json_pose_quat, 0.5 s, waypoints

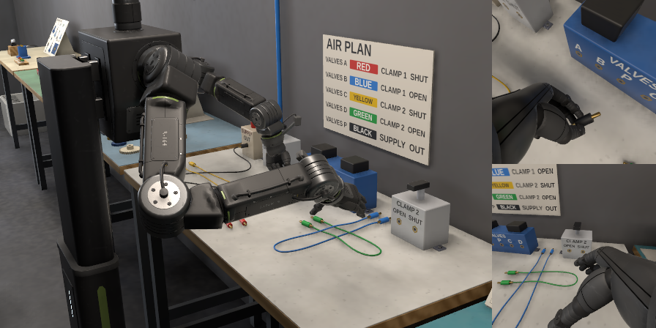R 360 -381 153, 11 64 -76, 99 -17 0, 81, tips 13 -10 103, 18 89 104, 3 90 105, -11 90 102, -24 88 86. L 483 3 77, 5 -65 -76, -31 -74 60, 7, tips 12 -30 104, 20 -50 106, 6 -49 105, -8 -35 47, -18 -35 43. Base. Camera -376 -1428 688, 42 85 -32, 89 -46 -5
{"right": {"position": [0.360, -0.381, 0.153], "rotation": [0.221, -0.719, -0.604, -0.262], "gripper": 0.081, "thumb": [0.013, -0.010, 0.103], "index": [0.018, 0.089, 0.104], "middle": [0.003, 0.090, 0.105], "ring": [-0.011, 0.090, 0.102], "little": [-0.024, 0.088, 0.086]}, "left": {"position": [0.483, 0.003, 0.077], "rotation": [0.336, 0.928, -0.138, 0.077], "gripper": 0.007, "thumb": [0.012, -0.030, 0.104], "index": [0.020, -0.050, 0.106], "middle": [0.006, -0.049, 0.105], "ring": [-0.008, -0.035, 0.047], "little": [-0.018, -0.035, 0.043]}, "base": [0.000, 0.000, 0.000]}

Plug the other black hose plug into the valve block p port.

{"left": {"position": [0.479, -0.013, 0.061], "rotation": [0.405, 0.912, 0.045, 0.044], "gripper": 0.000, "thumb": [0.015, -0.048, 0.097], "index": [0.018, -0.039, 0.102], "middle": [0.005, -0.041, 0.101], "little": [-0.018, -0.034, 0.043]}}
